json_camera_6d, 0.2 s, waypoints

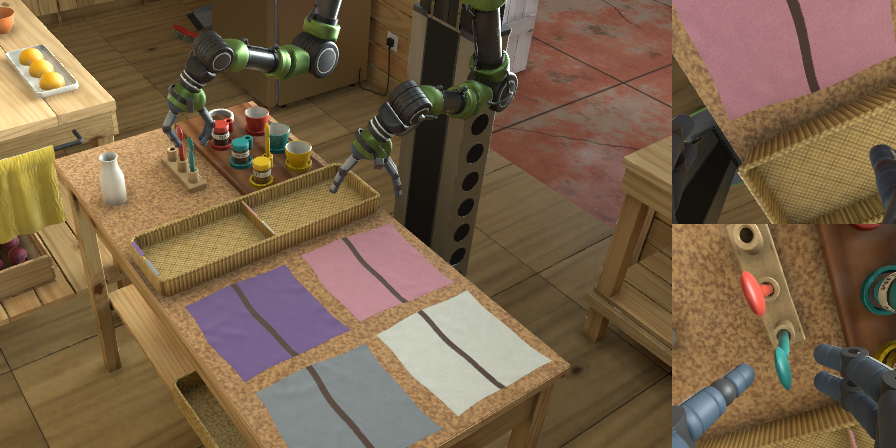R -357 -206 1941, -4 79 61, 93 -19 30, 44, tips 0 -31 145, 12 30 146, -12 30 146. L 70 -83 1831, -8 80 60, -99 -2 -12, 126, tips 0 75 145, 12 -74 147, -12 -74 147. Base. Camera 1183, 3 -79 -61
{"right": {"position": [-0.357, -0.206, 1.941], "rotation": [-0.355, -0.586, 0.728, 0.934, -0.190, 0.302], "gripper": 0.044, "thumb": [0.000, -0.031, 0.145], "index": [0.012, 0.030, 0.146], "middle": [-0.012, 0.030, 0.146]}, "left": {"position": [0.070, -0.083, 1.831], "rotation": [0.086, 0.601, -0.795, -0.993, -0.016, -0.119], "gripper": 0.126, "thumb": [0.000, 0.075, 0.145], "index": [0.012, -0.074, 0.147], "middle": [-0.012, -0.074, 0.147]}, "base": [0.000, 0.000, 0.000]}

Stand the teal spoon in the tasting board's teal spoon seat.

{"right": {"position": [-0.358, -0.200, 1.945], "rotation": [-0.355, -0.585, 0.729, 0.934, -0.189, 0.303], "gripper": 0.044, "thumb": [0.000, -0.031, 0.145], "index": [0.012, 0.030, 0.146], "middle": [-0.012, 0.030, 0.146]}, "left": {"position": [0.070, -0.082, 1.831], "rotation": [0.086, 0.601, -0.795, -0.993, -0.016, -0.119], "gripper": 0.126, "thumb": [0.000, 0.075, 0.145], "index": [0.012, -0.074, 0.147], "middle": [-0.012, -0.074, 0.147]}, "base": [0.000, 0.000, 0.000]}
